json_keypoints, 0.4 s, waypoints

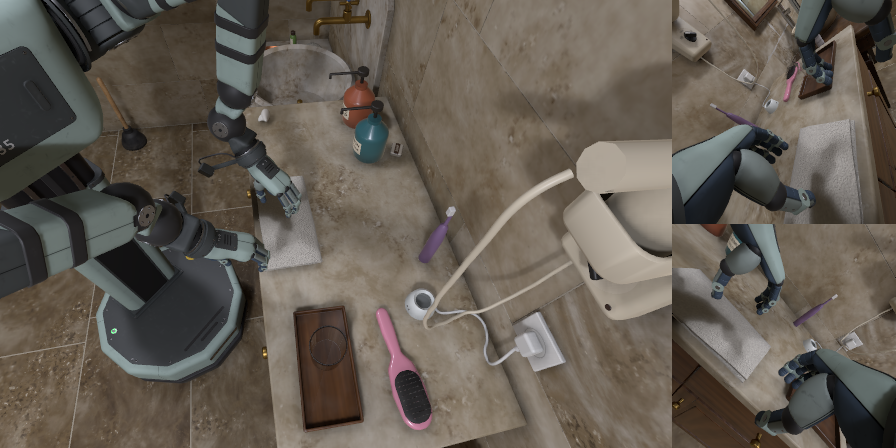R 415 95 106, 2 2 -100, 75 66 3, 50, tips 12 8 105, 18 71 106, 4 71 105, -10 71 102. L 381 238 98, 7 -1 -100, -100 -4 -7, 59, tips 13 -4 105, 18 -75 105, 4 -77 105, -11 -74 102. Camera 698 -86 737, -24 48 -84, 84 54 7
{"right": {"points": [412.4, 92.8, 225.6, 388.7, 71.6, 104.7, 441.4, 118.0, 106.6], "thumb": [12.5, 7.9, 104.6], "index": [17.6, 70.8, 105.6], "middle": [3.5, 70.7, 105.3], "ring": [-10.2, 71.4, 102.2]}, "left": {"points": [372.6, 239.4, 218.0, 341.4, 236.8, 95.5, 420.5, 239.9, 101.0], "thumb": [12.8, -4.0, 104.6], "index": [17.8, -75.1, 105.5], "middle": [3.6, -76.9, 105.2], "ring": [-10.7, -73.8, 102.2]}}

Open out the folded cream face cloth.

{"right": {"points": [406.9, 136.9, 195.6, 383.7, 116.0, 74.5, 436.2, 162.9, 76.8], "thumb": [12.6, 7.6, 104.6], "index": [17.6, 71.0, 105.6], "middle": [3.5, 70.8, 105.3], "ring": [-10.3, 71.2, 102.2]}, "left": {"points": [323.2, 278.7, 188.0, 296.5, 276.3, 65.9, 366.2, 279.5, 70.6], "thumb": [12.6, -11.3, 104.7], "index": [17.8, -69.6, 105.4], "middle": [3.2, -73.0, 105.2], "ring": [-10.7, -72.0, 102.2]}}
